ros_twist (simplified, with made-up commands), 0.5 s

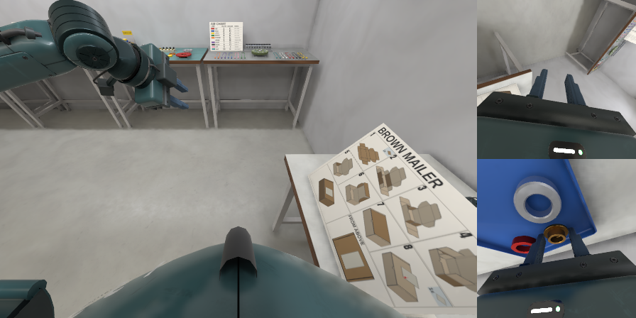R 306 -809 22, -11 -44 -89, 97 -24 0, 46. L 522 147 349, 66 -30 -69, 73 4 68, 35. Base. Head 0 45. Camera 111 0 530, 71 0 -71, 0 -100 0

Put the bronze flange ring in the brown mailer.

right_twist: {linear: {x: 0.000, y: 0.001, z: 0.000}, angular: {x: 0.00, y: -0.01, z: 0.00}}
right_gripper: {position: 0.000}
left_twist: {linear: {x: 0.000, y: 0.000, z: 0.000}, angular: {x: 0.00, y: 0.00, z: 0.00}}
left_gripper: {position: 0.035}
cmd_vel: {linear: {x: 0.000, y: 0.000}, angular: {z: 0.000}}
head: {pan: 0.00, tilt: 0.00}
